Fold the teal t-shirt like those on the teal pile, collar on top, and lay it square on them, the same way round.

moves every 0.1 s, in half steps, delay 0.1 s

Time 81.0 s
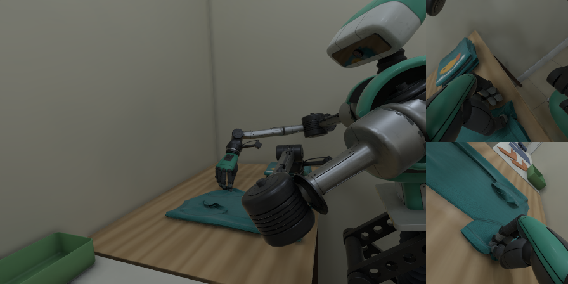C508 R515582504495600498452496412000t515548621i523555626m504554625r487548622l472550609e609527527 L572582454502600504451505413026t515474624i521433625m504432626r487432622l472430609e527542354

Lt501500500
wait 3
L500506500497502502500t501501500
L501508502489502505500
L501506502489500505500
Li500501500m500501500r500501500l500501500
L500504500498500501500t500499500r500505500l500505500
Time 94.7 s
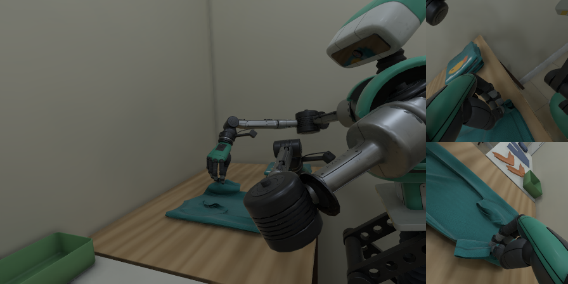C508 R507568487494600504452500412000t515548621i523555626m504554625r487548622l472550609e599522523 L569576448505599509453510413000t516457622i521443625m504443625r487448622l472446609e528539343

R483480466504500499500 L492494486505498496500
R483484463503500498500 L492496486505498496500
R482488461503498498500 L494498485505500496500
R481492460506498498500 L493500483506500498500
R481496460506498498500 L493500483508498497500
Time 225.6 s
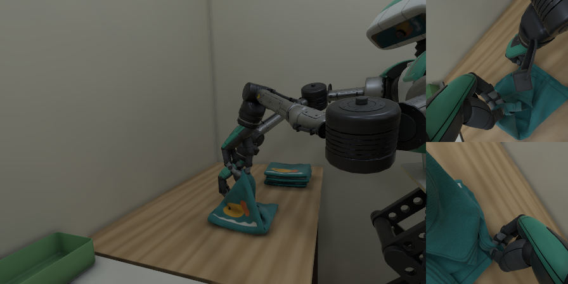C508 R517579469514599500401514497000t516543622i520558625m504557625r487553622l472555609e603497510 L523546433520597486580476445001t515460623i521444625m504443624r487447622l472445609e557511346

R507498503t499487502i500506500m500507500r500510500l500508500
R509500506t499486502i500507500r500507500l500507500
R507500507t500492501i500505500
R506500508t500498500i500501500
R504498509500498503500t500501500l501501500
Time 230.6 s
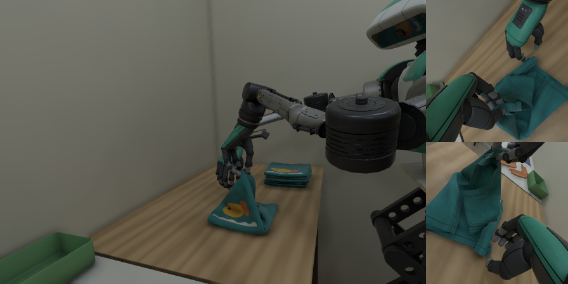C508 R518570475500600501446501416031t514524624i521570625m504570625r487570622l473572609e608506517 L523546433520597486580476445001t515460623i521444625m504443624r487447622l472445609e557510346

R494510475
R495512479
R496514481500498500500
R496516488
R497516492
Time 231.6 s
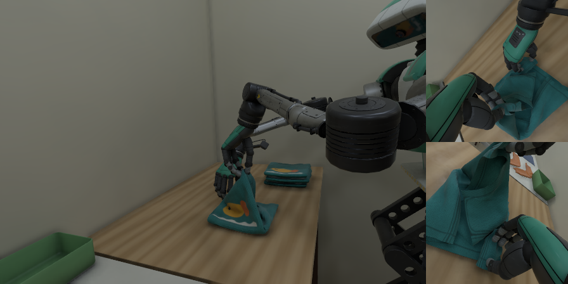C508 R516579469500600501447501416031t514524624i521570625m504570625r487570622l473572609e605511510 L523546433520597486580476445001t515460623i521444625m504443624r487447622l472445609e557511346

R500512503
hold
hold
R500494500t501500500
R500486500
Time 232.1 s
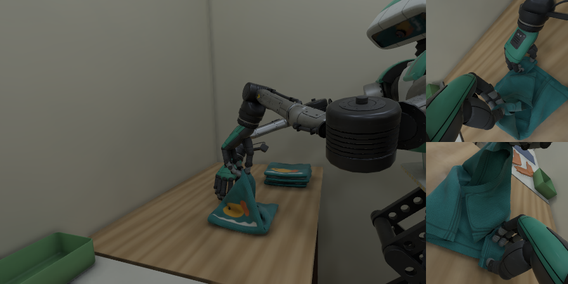C508 R516580469500600501446501416031t515524624i521570625m504570625r487570622l473572609e605512510 L523546433520597486580476445001t515460623i521444625m504443624r487447622l472445609e557511346

R500480503
R501478504
R502476503
R502474506
R504476512e505482516
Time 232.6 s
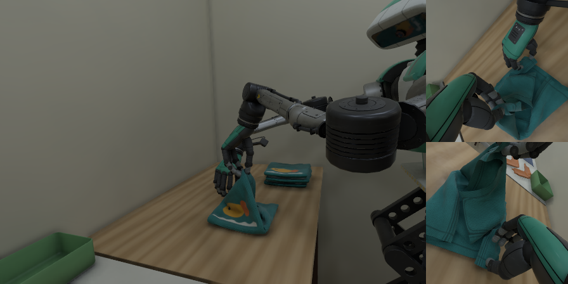C508 R516574470500600501446501416031t515524624i521570625m504570625r487570622l473572609e605509512 L523546433520597486580476445001t515460623i521444625m504443624r487447622l472445609e557511346

R507478520e507482520
R507482527
R508482529
R510486530
R508488531
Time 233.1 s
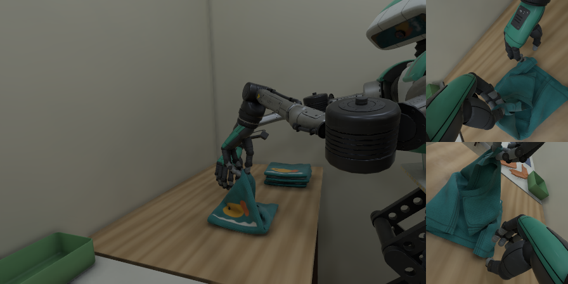C508 R518570477500600501446501416031t515524624i521570625m504570625r487570622l473572609e608506517 L523546433520597486580476445001t515460623i521444625m504443624r487447622l472445609e557511346

R510494530
R510496530
R510498527
R510500525
R509500523
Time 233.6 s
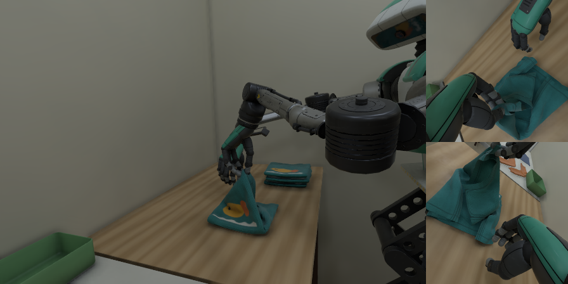C508 R521569485500600501446501416031t515524624i521570625m504570625r487570622l473572609e611506522 L523546433520597486580476445001t515460623i521444625m504443624r487447622l472445609e557511346

R507500520
R506500518
R505500514
R503500508
hold
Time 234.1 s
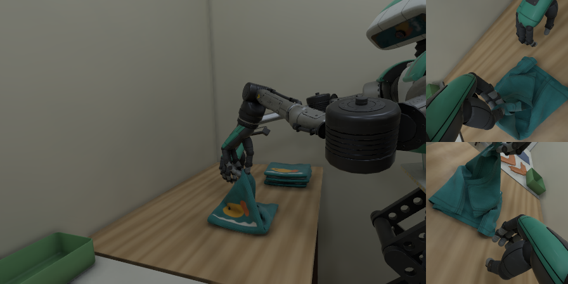C508 R522569489500600501447501416031t515524624i521570625m504570625r487570622l473572609e613506524 L523546433520597486580476445001t515460623i521444625m504443624r487447622l472445609e557511346

hold
L501502504
L499504508
L498506511
L499506513
L499508513498498501500
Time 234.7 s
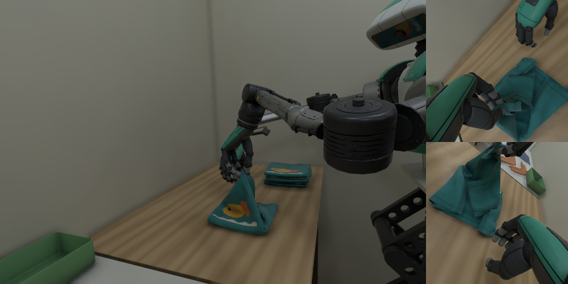C508 R522569489500600501446501416031t515524624i521570625m504570625r487570622l473572609e613506524 L523547435520597486580476445001t515460623i521444625m504443624r487447622l472445609e556512348

L499508513
L501508514
L502508516e497498512
L500510517500498500500e495498514
L500508517
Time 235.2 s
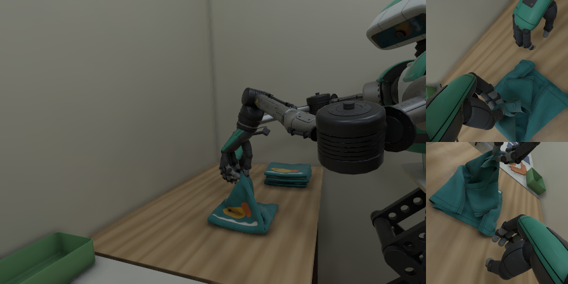C508 R522569489500600501446501416031t515524624i521570625m504570625r487570622l473572609e613506523 L523550439520597486581476446001t515460623i521444625m504443624r487447622l472445609e555512352

L503510518
L503510518500498500500
L503514518
L506514518
L507512517501498502500
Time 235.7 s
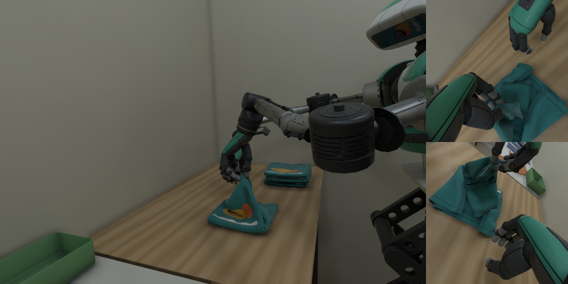C508 R522569489500600501446501416031t515524624i521570625m504570625r487570622l473572609e613506524 L523553444520597486582475448001t515460623i521444625m504443624r487447622l472445609e554514356

L509514519
L510514520501498502500
L511516519
L513516518500498500500
L513514515
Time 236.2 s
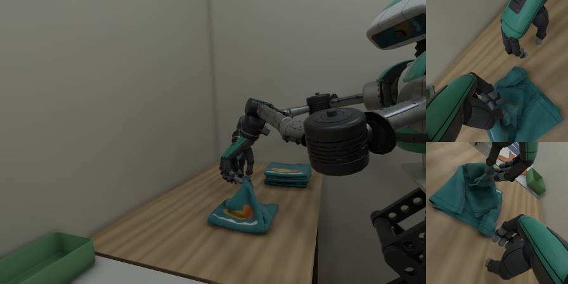C508 R522569489500600501446501416031t515524624i521570625m504570625r487570622l473572609e613506524 L526557449520597487583476449001t515460623i521444625m504443624r487447622l472445609e554516360

L515514514501498502500
L518516514501498502500
L518516514501498502500
L518516514500498500500
L519516513500496500500
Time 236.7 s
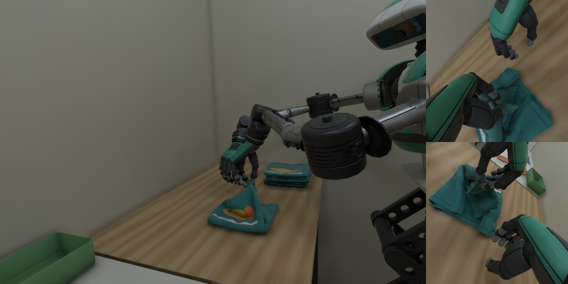C508 R522569489500600501446501416031t515524624i521570625m504570625r487570622l473572609e613506524 L530562453519597488584477451001t515460623i521444625m504443624r487447622l472445609e554518362

L520516510501496502500
L520516510
L519516509500498500500
L519516506500498500500
L517516507501496502500
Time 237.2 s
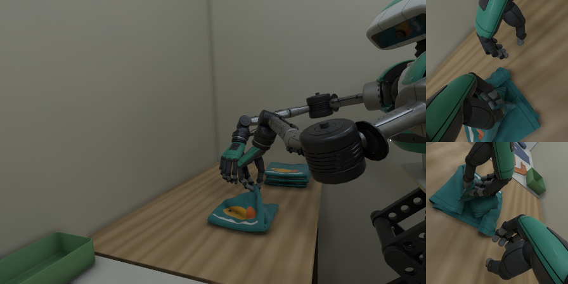C508 R522569489500600501446501416031t515524624i521570625m504570625r487570622l473572609e613506524 L535566456519598489585478453001t515460623i521444625m504443624r487447622l472445609e555521364

L517516507
L518516504500498500500
L517516503500498500500e501502502
L517516503501498502500
L514514502501498502500
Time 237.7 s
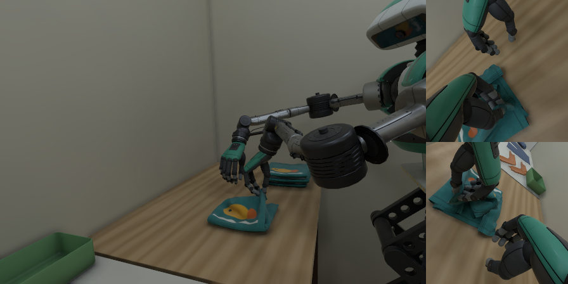C508 R522569489500600501446501416031t515524624i521570625m504570625r487570622l473572609e613506523 L540571457518598490587479455001t515460623i521444625m504443624r487447622l472445609e555523365

L514516499501498502500
L512514499501498502500
L512514499501498502500
L513514501
L510514500501498502500
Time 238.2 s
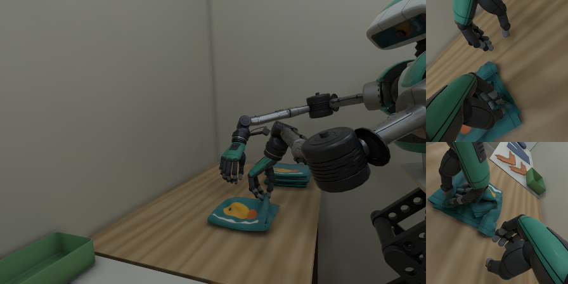C508 R522569489500600501446501416031t515524624i521570625m504570625r487570622l473572609e613506523 L543575457517598491588481456001t515460623i521444625m504443624r487447622l472445609e556525365

L510512500
L509510499
L507510500
L507510500501498502500
hold
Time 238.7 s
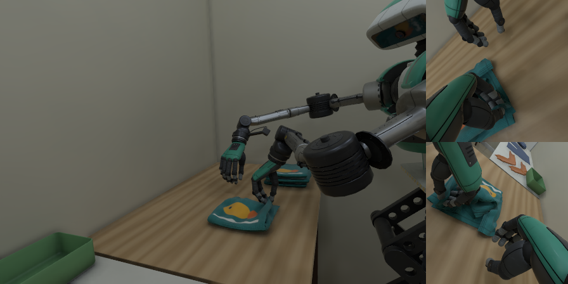C508 R522569489500600501446501416031t515524624i521570625m504570625r487570622l473572609e613506523 L545578457516598492588482457001t515460623i521444625m504443624r487447622l472445609e557527364

hold
hold
L499494498
L499488496
L499484496
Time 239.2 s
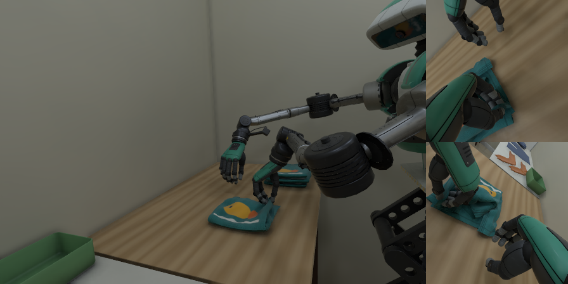C508 R522569489500600501446501416031t515524624i521570625m504570625r487570622l473572609e613506523 L545578457516598492589483457001t515460623i521444625m504443624r487447622l472445609e557527364

L498482497498498501500
L496482495
L498480494
L497478492500498500500
L497476492
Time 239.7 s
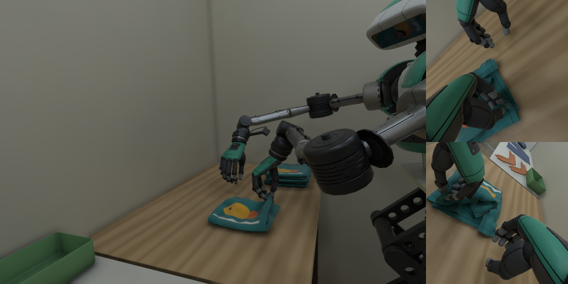C508 R522569489500600501446501416031t515524624i521570625m504570625r487570622l473572609e613506523 L545573455515599492590483459001t515460623i521444625m504443624r487447622l472445609e557525363

L496476491500498500500
L495476489499498498500
L495476489499498498500
R502500499500502500500 L493474487500498500500e496484491
R502498496498506501500 L494474485500498500500e496482488
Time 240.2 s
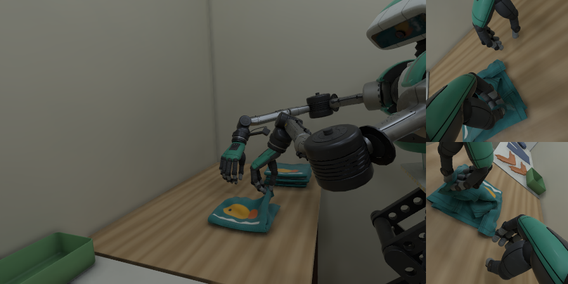C508 R522569489500600501446501416031t515524624i521570625m504570625r487570622l473572609e613506524 L543566453516598492590482461001t515460623i521444625m504443624r487447622l472445609e556522361

R504496492497510502500 L493474483500496500500
R506496488498512504500 L494474482
R507496485498514504500e515488517 L494476482500498500500
R507494483495516504500e516486518 L491476481500496500500
R509494481494518505500e517488520 L492478479
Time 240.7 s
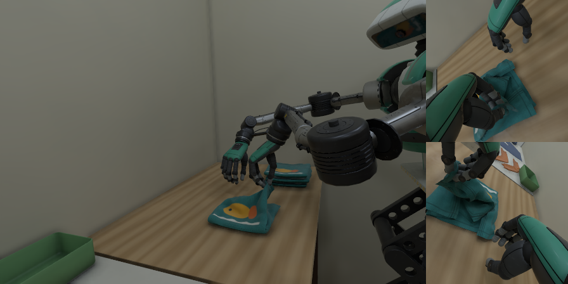C508 R523568485497600498436497423031t515524624i521570625m504570625r487570622l473572609e617504528 L541559448516598493591483463001t515460623i521444625m504443624r487447622l472445609e555519357

R509496481494520505500 L492478479499498498500
R508494480494520505500 L492478479500498500500
R511494477495520504500 L492482479500496500500
R511496477496520505500 L491482477
R508496477497518507500 L492482479500498500500
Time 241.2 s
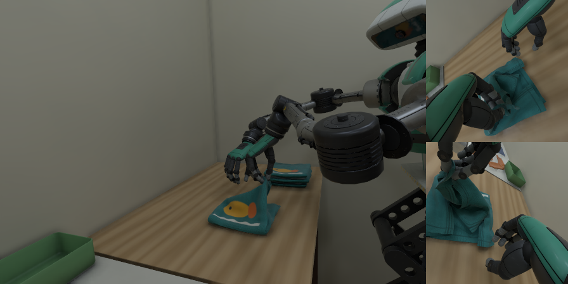C508 R525567480492600494423490437031t515524624i521570625m504570625r487570622l473572609e621500532 L539554442516598493592482466001t515460623i521444625m504443624r487447622l472445609e556516352

R509498479496516505500 L492484479
R509496479496514505500 L491486481498498501500
R509496479496514505500 L491488481
R509498479496514505500e499476498 L493488483499498498500
R508498480496514505500e499478498 L493488483
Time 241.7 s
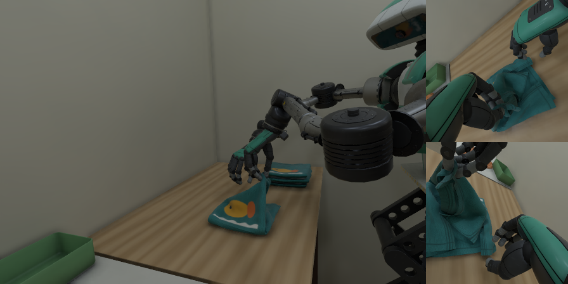C508 R527566474486599493416484448031t515524624i521570625m504570625r487570622l473572609e622494533 L537550437516598493593482467001t515460623i521444625m504443624r487447622l472445609e557514348

R508498480496512505500e500490500 L493488483500498500500
R507498483497510502500e501504502 L494490485
R505496486497510502500e504508502 L495490486500498500500
R505498489498508504500 L497492490
L498496494
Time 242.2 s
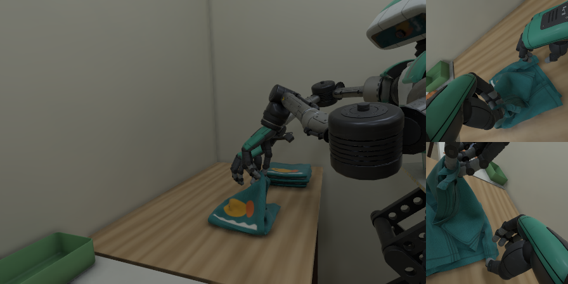C508 R529565469481598491412479457031t515524624i521570625m504570625r487570622l473572609e622495533 L535548433517598493593482469001t515460623i521444625m504443624r487447622l472445609e558512344

R502502499500502500500
hold
hold
R503498493498498501500 L500498497
R506498488498498504500 L503496493
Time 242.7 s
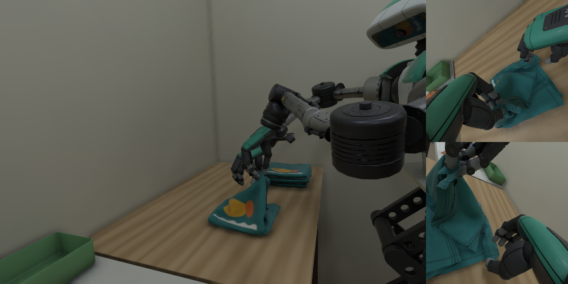C508 R529566469481598491412479458031t515524624i521570625m504570625r487570622l473572609e622495533 L535548432517598493593482469001t515460623i521444625m504443624r487447622l472445609e558512344

R509498486499498506500 L503494490501502502500
R508498484498498504500r500501500 L500494490
R509500481496498505500 L502494489500502500500
R509500479496498508500 L501494487
R512502479496498508500 L501494487502502499500
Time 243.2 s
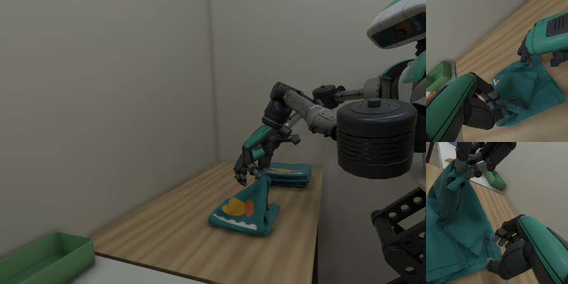C508 R531566464476596488414473457031t515524624i521570625m504570625r487571622l473572609e624500534 L535546429516599494593483467001t515460623i521444625m504443624r487447622l472445609e559511341

R512500476496496508500i500501500m500501500l500501500 L502494486
R512502476497496507500 L501494484500502500500
R513502473496498505500 L501494484500504500500
R511500475496498505500 L501494484
R511500477496498508500t500499500 L498496484500502500500
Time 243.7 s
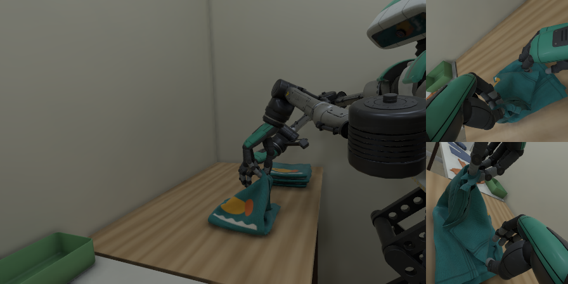C508 R534566457471594484417467455032t515524624i521571625m504571625r487571622l472573609e626506534 L535545425516599494592483465001t515460623i521444625m504443624r487447622l472445609e562510336

R511500477496500508500 L499496486500502500500
R511502477496500505500 L501494487500502500500
R509502479496498505500 L502494489500502500500
R507502483 L500496490500502500500
R507500485498500504500 L500498490500502500500
